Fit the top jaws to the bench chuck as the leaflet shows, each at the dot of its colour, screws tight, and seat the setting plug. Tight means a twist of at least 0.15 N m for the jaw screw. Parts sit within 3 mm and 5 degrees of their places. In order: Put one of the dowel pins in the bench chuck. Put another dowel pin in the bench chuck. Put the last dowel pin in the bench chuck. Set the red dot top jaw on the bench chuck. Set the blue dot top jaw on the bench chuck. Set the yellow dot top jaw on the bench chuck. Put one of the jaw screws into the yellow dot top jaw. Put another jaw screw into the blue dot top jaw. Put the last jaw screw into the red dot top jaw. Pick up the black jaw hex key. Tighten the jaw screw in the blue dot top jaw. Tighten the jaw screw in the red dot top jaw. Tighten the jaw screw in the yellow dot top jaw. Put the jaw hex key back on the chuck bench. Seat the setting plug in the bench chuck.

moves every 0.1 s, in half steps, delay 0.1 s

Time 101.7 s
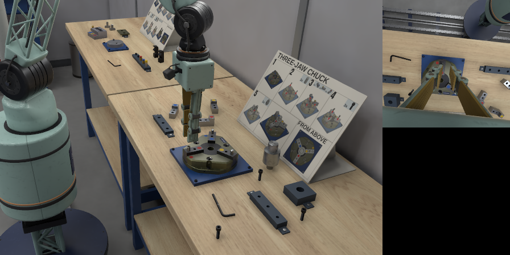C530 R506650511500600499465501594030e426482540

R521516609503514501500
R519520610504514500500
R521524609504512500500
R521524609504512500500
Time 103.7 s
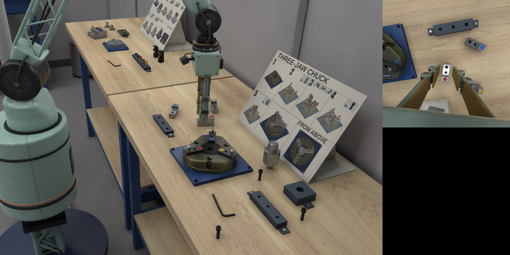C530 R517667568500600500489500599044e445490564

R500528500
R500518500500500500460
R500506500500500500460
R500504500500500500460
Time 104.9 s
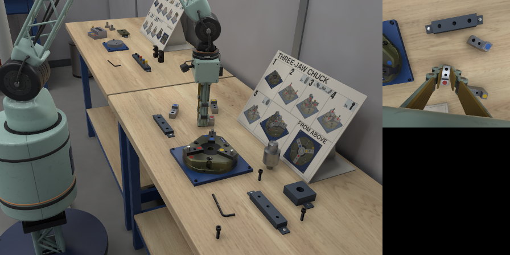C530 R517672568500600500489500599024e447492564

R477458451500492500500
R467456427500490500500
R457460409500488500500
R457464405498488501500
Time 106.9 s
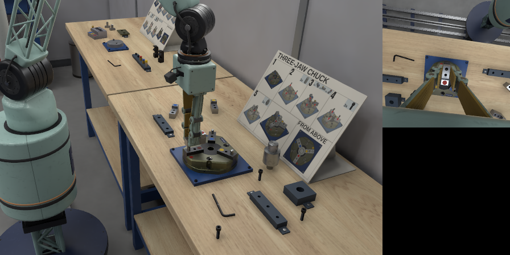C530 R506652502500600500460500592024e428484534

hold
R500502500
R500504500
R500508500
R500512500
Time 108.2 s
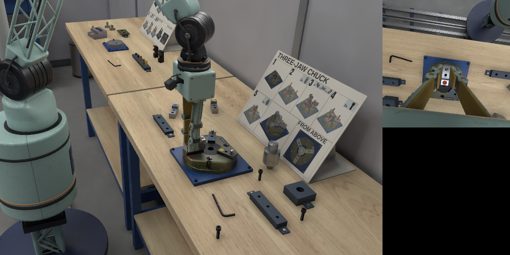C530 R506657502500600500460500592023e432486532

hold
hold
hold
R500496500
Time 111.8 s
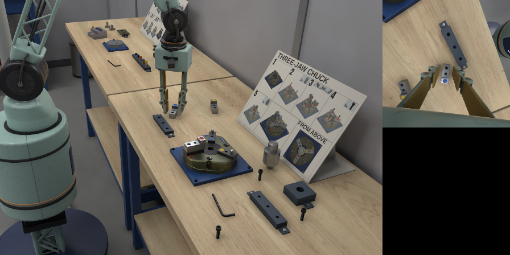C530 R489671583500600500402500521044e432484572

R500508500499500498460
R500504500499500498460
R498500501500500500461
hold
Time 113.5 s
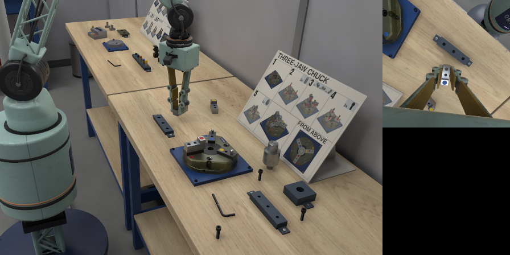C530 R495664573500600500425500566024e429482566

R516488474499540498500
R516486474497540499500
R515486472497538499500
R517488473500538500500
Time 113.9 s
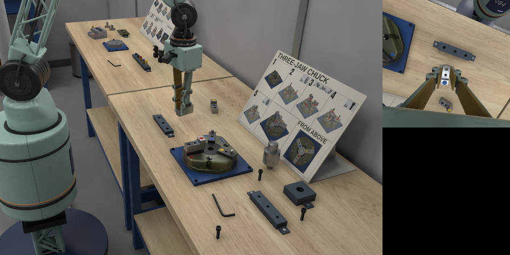C530 R498662568500600500447500585024e428482563

R517488473500540500500
R517488473500540500500
R516488474497538499500
R516488474497538499500
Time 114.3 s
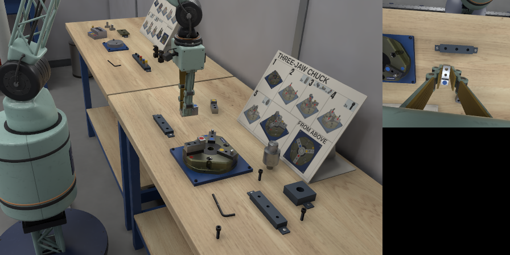C530 R502659562499600501474499597024e429482560

R516486474497540499500
R516486474499540498500
R516488474499538498500
R517488473500538500500
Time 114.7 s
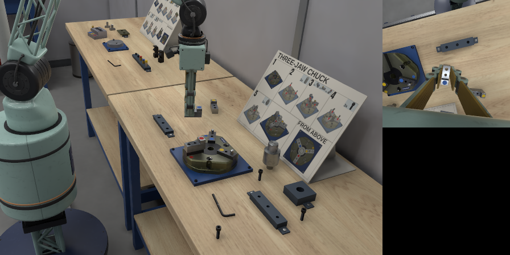C530 R505657557500600500502500600024e429482558

R517488473500540500500
R516486474500540500500
R516488474497538499500
R517488471497538499500
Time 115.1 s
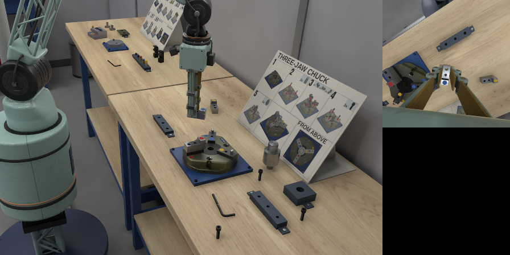C530 R508655551499600501531499595024e430483555

R516488474497540499500
R516488474499540498500
R516488474499538498500
R517488471500538500500
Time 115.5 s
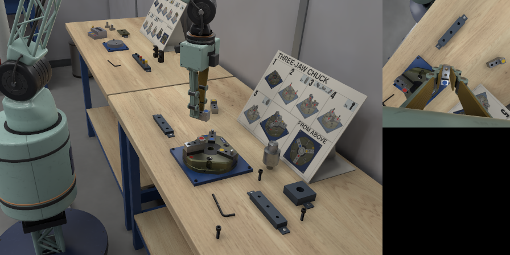C530 R512652545500600500557500582024e430483553

R516488474500540500500
R516488474497540499500
R516488474497538499500
R516490474497538499500
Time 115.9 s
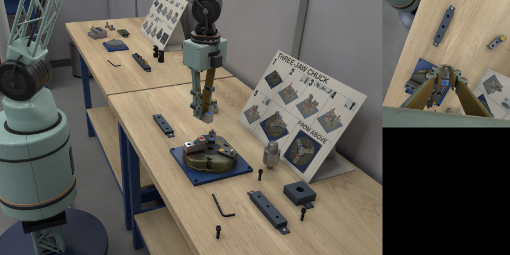C530 R515650540500600500578500563024e431484550

R516492474499540498500
R516492474499540498500
R516492474500538500500
R517492476500538500500
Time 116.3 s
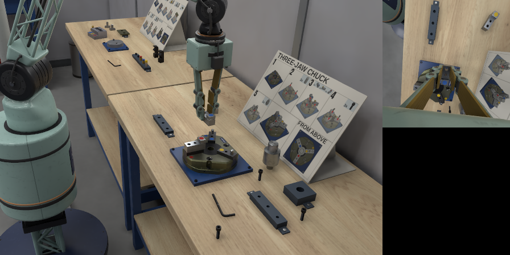C530 R518648534500600500592500538024e433484548

R517494476497538499500
R514496475497540499500
R514502475497540499500
R513508477500538500500
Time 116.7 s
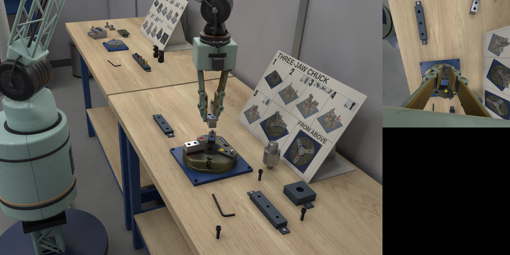C530 R522648529500600500599500510024e435486546

R510518486499530498500
R505524493499522498500
R501518497497512499500
R499508498
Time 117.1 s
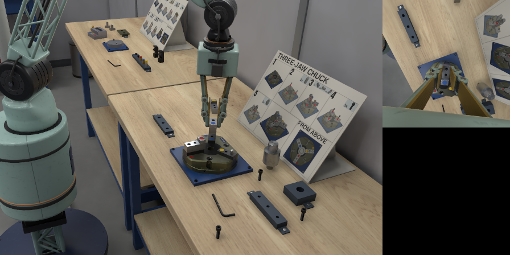C530 R523652526500600501599500490024e438488544

hold
hold
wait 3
R500502500
R500504500
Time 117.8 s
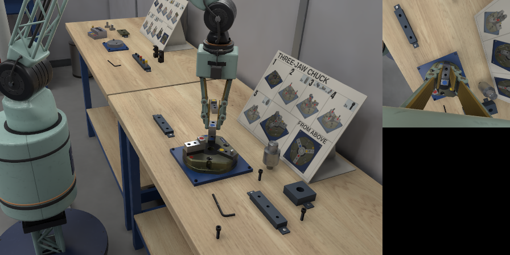C530 R523653526500600500599500489024e439488544

R500508500
R500512500
R500520500
R500522500
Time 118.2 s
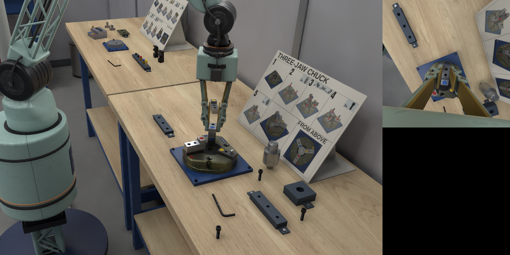C530 R523656526500600500599500489024e441489544

R501514502
hold
hold
hold
R500502500500500500515
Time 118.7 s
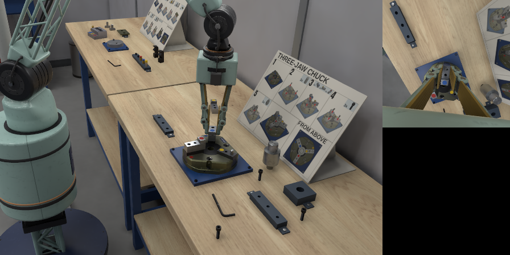C530 R523657526500600500599500489024e442490543

hold
hold
hold
hold
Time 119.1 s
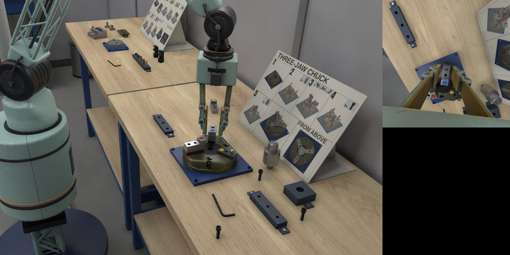C530 R523658526500600500599500489039e442490543

hold
R498490501
R499472503
R501458524500496500500
R507458562500492500500
R511474594500492500505
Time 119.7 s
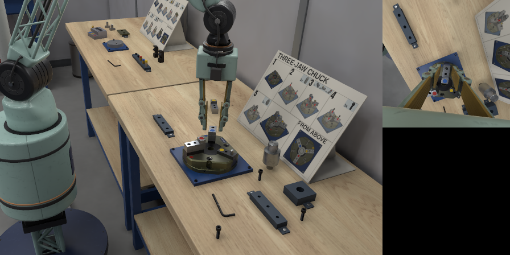C530 R523652529500600500600500491039e437487547

R511494607500492500500
R510512610501490502500
R509522613503490501500
R511524612503490501500
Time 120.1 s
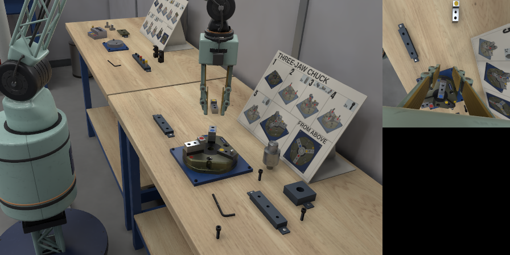C530 R526651552500600498600500498044e439487558

R509522613504490500500
R511524612504492500500
R510526610504492500500
R510528610504492500500
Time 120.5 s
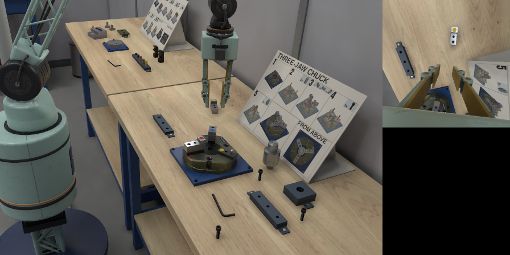C530 R528655575499600498600501504044e444490569

R509530604504492500500
R508532584504492498500
R505532554
R502524526506498499500
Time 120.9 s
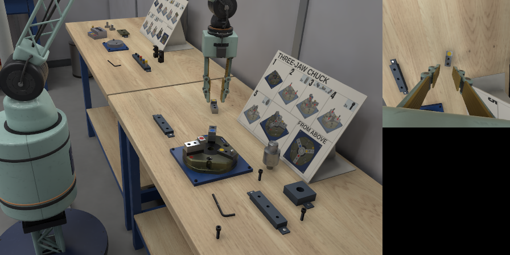C530 R530661594500600497600501510044e449494579

R501516506
hold
hold
R500500500
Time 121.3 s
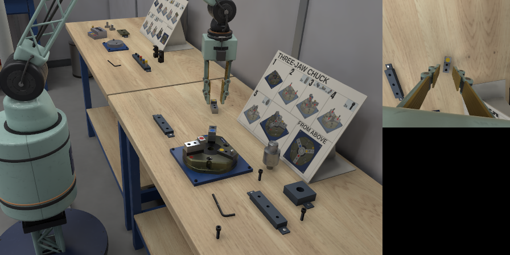C530 R530664596500600500599500510044e450495579

hold
hold
R502512499
R502524499
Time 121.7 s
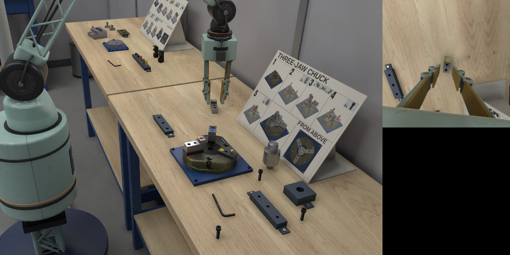C530 R530665596500600500599500510044e450495579

R500532500500498500500
R497532499
R500526500
R500520500500500500460
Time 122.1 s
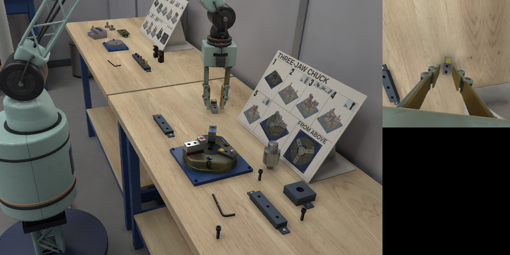C530 R530671596500600500599500511044e454498579

R500508500500500500460
R500504500499500498460
R500502500499500498460
R498500501500500500469
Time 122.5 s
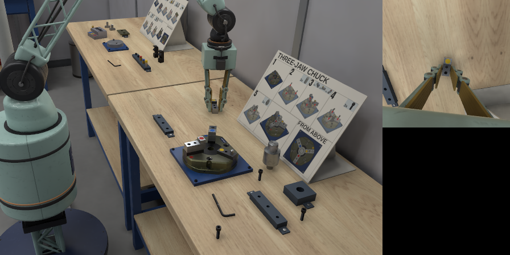C530 R530673596500600500599500511024e455498580

R500500500
hold
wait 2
R500482496500498500500
R502464486500496500500
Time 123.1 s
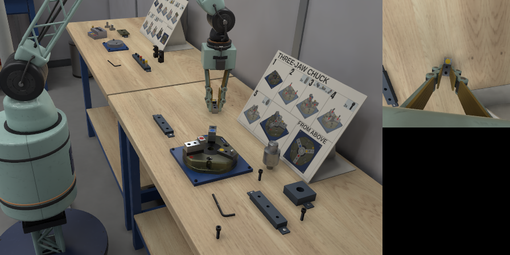C530 R530673596500600500599500511024e454498579

R502448456500488500500
R505446427500482500500
R505454405501478502500
R505462398501476502500
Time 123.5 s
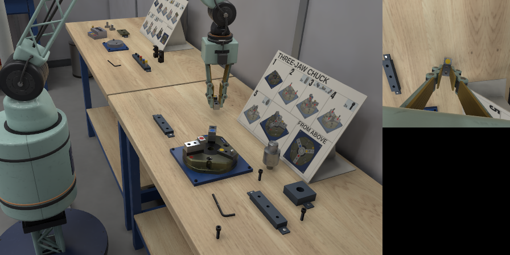C530 R530662585500600500598499521024e448493571

R507470393498476501500
R507470393497476499500
R507472393496476500500
R507474393496476500500
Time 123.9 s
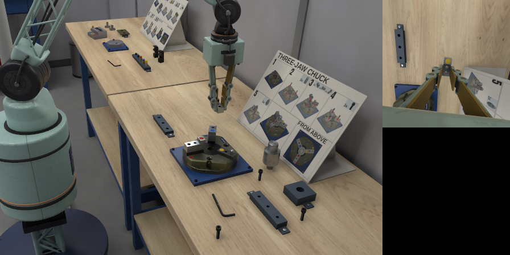C530 R532656563500600502593499538024e445490559

R507474393496476500500
R504472392496476500500
R505474393496476500500
R507474393496476500500
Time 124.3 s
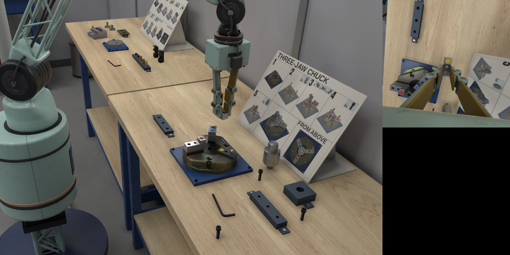C530 R533651541500600501584499554024e443490549

R507474393497476499500
R506474391497476499500
R506478391496474500500
R507486393496474500500
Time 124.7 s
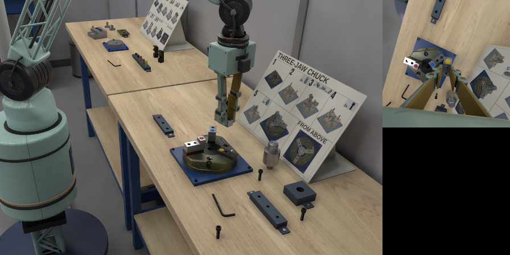C530 R534645519500600502573499568024e442490539

R507506401496476502500
R506526416496478500500
R504538448496484500500
R501536479
